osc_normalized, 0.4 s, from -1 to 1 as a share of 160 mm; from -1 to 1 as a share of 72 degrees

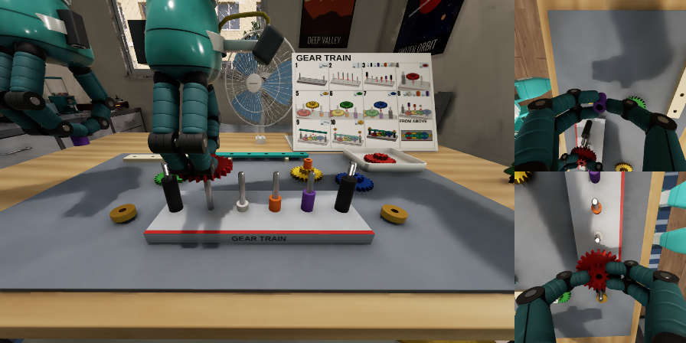R 377 63 87, 0 1 -100, -100 0 0, 19, tips 0 -22 130, 12 15 131, -12 14 131. L 416 237 111, -12 0 -99, 99 -1 -12, 6, tips 0 14 129, 12 -9 130, -12 -8 130. Base. Head 0 26. Camera 191 0 169, 90 0 -44, 0 -100 0

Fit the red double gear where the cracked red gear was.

[0.004, 0.003, -0.050, 0.004, -0.007, 0.000, 0.93, 0.000, 0.000, 0.000, 0.000, 0.000, 0.000, 0.000, 0.000, 0.000, 0.000, 0.000, 0.000, 0.000, 0.000, 0.000, 1.00, 0.000, 0.000, 0.000, 0.000, 0.000, 0.000, 0.000, 0.000, 0.000, 0.000, 0.000, 0.000, 0.000, 0.000]
